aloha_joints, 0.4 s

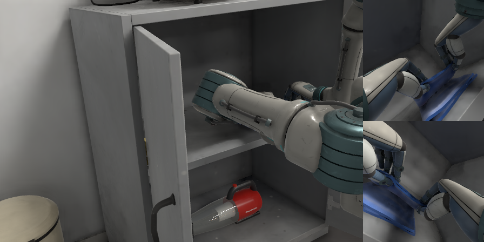R joints 137 3 -18 122 -31 76 -8, 598 -327 55, 66 -8 -75, 74 -10 67, 1, tips 16 38 123, 22 54 121, 4 53 123, -13 48 119, -28 50 106. L joints 96 1 57 85 -37 62 -63, 611 -226 61, 66 -47 -58, -47 34 -81, 1, tips 16 -41 123, 21 -59 122, 5 -54 125, -12 -49 120, -28 -51 106. Torso joints 377. Camera -177 673 492, 76 -54 -36, -60 -80 -7
[1.671, 0.022, 0.992, 1.478, -0.653, 1.075, -1.107, 0.01, 0.016, -0.041, 0.123, 0.021, -0.059, 0.122, 0.005, -0.054, 0.125, -0.012, -0.049, 0.120, -0.028, -0.051, 0.106, 2.390, 0.052, -0.306, 2.123, -0.549, 1.323, -0.139, 0.01, 0.016, 0.038, 0.123, 0.022, 0.054, 0.121, 0.004, 0.053, 0.123, -0.013, 0.048, 0.119, -0.028, 0.050, 0.106, 0.377]

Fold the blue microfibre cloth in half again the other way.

[1.679, 0.030, 0.982, 1.527, -0.662, 1.123, -1.126, 0.00, 0.017, -0.059, 0.115, 0.020, -0.052, 0.121, 0.005, -0.044, 0.121, -0.012, -0.049, 0.120, -0.028, -0.051, 0.107, 2.386, 0.046, -0.313, 2.165, -0.567, 1.378, -0.158, 0.00, 0.017, 0.057, 0.115, 0.020, 0.046, 0.118, 0.005, 0.048, 0.121, -0.013, 0.048, 0.119, -0.028, 0.050, 0.106, 0.377]
